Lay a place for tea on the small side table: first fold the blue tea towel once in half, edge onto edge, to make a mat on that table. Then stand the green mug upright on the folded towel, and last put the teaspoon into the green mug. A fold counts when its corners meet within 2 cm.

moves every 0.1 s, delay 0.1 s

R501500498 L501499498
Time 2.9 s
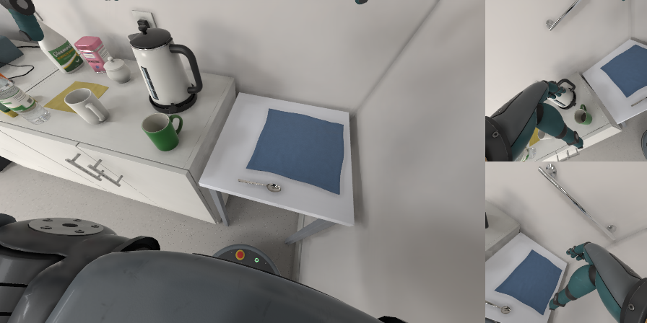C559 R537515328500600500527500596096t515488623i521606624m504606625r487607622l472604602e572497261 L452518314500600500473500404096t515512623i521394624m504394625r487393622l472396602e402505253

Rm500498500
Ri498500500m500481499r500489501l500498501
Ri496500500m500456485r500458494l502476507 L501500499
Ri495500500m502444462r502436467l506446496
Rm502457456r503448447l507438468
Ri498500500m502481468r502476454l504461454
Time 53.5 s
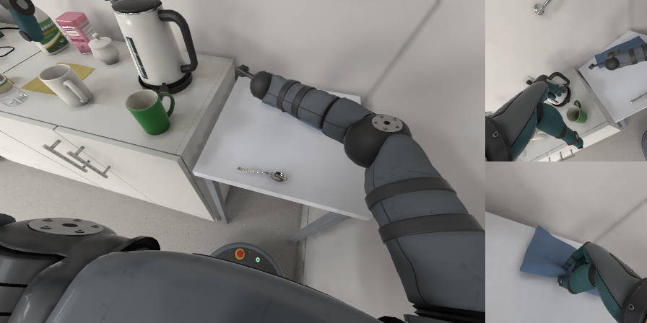C559 R538602369520596518572473564005t516533625i516561626m506543575r490541566l478539560e550551289 L452518314500600500473500404096t515512623i521394624m504394625r487393622l472396602e402505253

Rt501514495i502486495m500500497
Ri501490497m500500497r500500497l501500497
Rm500500497r500500497l501500497
Rm500500497
Rt501510497m500500497r500500497l500500498
R500499498t501511497m500500497r500500497l500500498
R500498498m500500497l500500498
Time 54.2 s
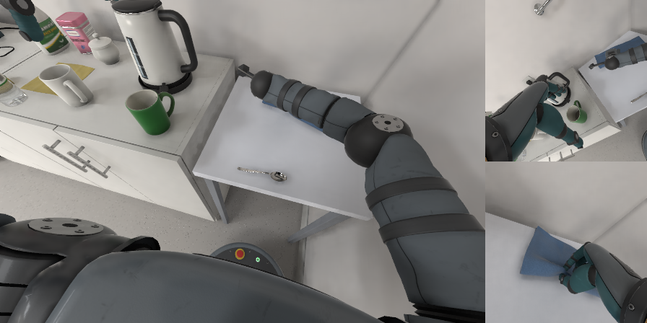C559 R538602369520596518572473564000t516538623i516556624m506544568r490540560l479539554e550550289 L452518314500600500473500404096t515512623i521394624m504394625r487393622l472396602e402505253

R500497498i502490496m500500497r500501497l500501498
R501497498t501511496m500500497
R500497496500499500500l500501499
R499497493500498500500m500501498r499501499l500501499
R498498491500497500500
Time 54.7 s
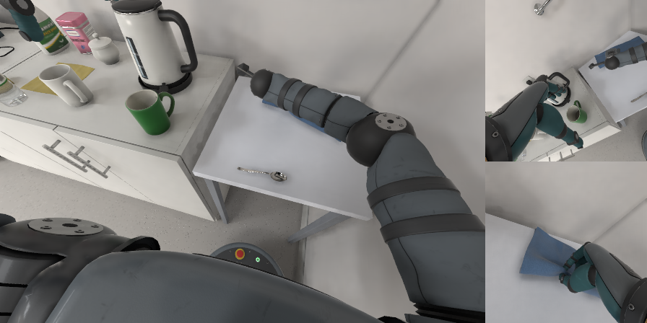C559 R538601368520596518571473564000t516538623i517556624m506544564r490541557l479540552e551550289 L452518314500600500473500404096t515512623i521394624m504394625r487393622l472396602e402505253

R498499490500496500500l500501499e512504498
R498499492500496500500r500501499l500501499e510506498
hold
R500500498r500501499
hold
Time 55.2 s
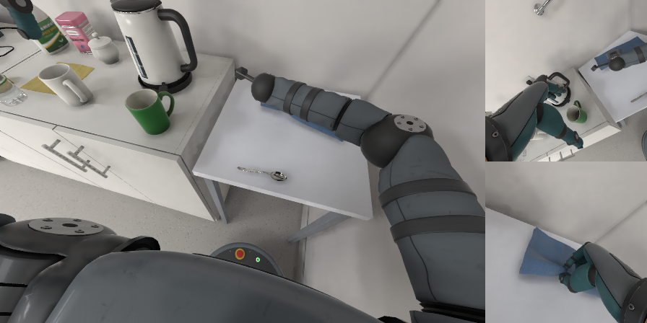C559 R537600365519596520568473568000t516538623i517556624m506545563r490542556l478542551e556550288 L452517314500600500473500404096t515512623i521394624m504394625r487393622l472396602e402504253

hold
hold
R500499495500497499500
R499500490500494497500
R498500487499492495500
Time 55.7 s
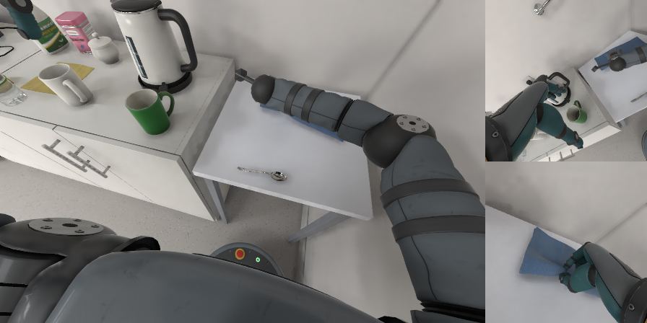C559 R536600364520596520565472570000t516539623i517556624m506545563r490543556l478542551e557550288 L452517314500600500473500404096t515512623i521394624m504394625r487393622l472396602e402504253

R498500485498490495500
R497499485497489495500
R497499485497489495500
R497500486498490495500
R498501487498491496500
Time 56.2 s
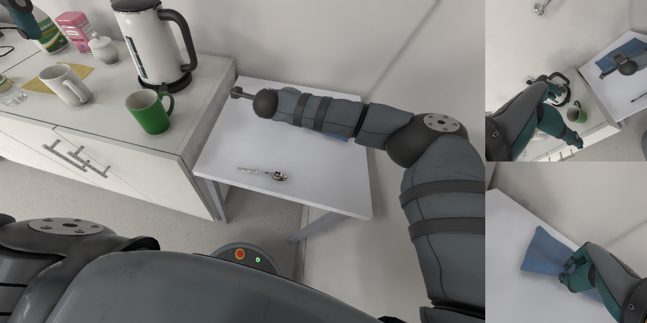C559 R535600356525595521547469583000t516539623i517556624m506545563r490543556l478542551e564548287 L452517314500600500473500404096t515512623i521394624m504394625r487393622l472396602e402504253

R498501489497493497500
R499501491498494497500
R499500494t499504498i500496498m500500502r500499502l500499501
R500499496t499492501i499507501m500499507r500498507l501498505
R500499497t499484501i499515501m500499506r500498506l501497506
